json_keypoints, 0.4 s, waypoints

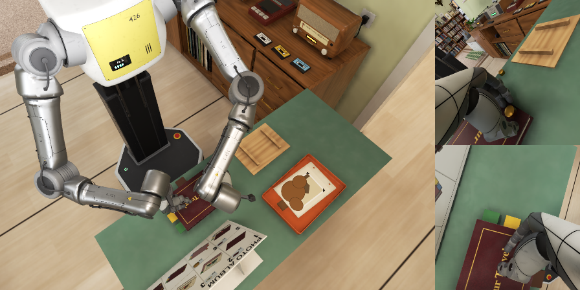R 520 -110 55, 24 67 -70, -23 -66 -71, 10, tips 16 32 134, 16 70 135, 6 47 80, -11 44 71. L 563 43 48, 0 1 -100, 86 -51 0, 36, tips 14 -25 134, 26 -76 135, 6 -77 135, -11 -44 71. Base. Camera 851 -241 1108, -38 32 -87, 63 78 1
{"right": {"points": [491.5, -190.6, 139.3, 523.5, -99.8, 66.1, 516.7, -119.8, 44.5], "thumb": [15.5, 32.1, 133.9], "index": [16.4, 69.9, 134.8], "middle": [6.4, 47.1, 79.9], "ring": [-10.7, 43.8, 71.0]}, "left": {"points": [562.6, 42.7, 167.9, 587.1, 29.3, 48.0, 539.1, 57.5, 47.9], "thumb": [14.3, -24.7, 134.2], "index": [25.6, -76.4, 135.1], "middle": [6.5, -76.9, 135.3], "ring": [-10.7, -43.6, 71.2]}, "base": [0.0, 0.0, 0.000]}

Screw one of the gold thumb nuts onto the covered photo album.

{"right": {"points": [490.7, -190.7, 133.7, 524.0, -96.2, 64.3, 514.3, -124.2, 34.4], "thumb": [15.8, 32.7, 133.9], "index": [13.3, 95.1, 136.4], "middle": [6.3, 46.9, 79.9], "ring": [-10.7, 43.8, 70.8]}, "left": {"points": [562.8, 44.2, 167.3, 588.9, 54.0, 47.3, 536.8, 34.3, 47.3], "thumb": [14.6, -24.9, 134.1], "index": [25.6, -76.3, 135.1], "middle": [6.4, -76.1, 135.3], "ring": [-10.7, -43.3, 70.8]}, "base": [0.0, -1.0, 0.000]}
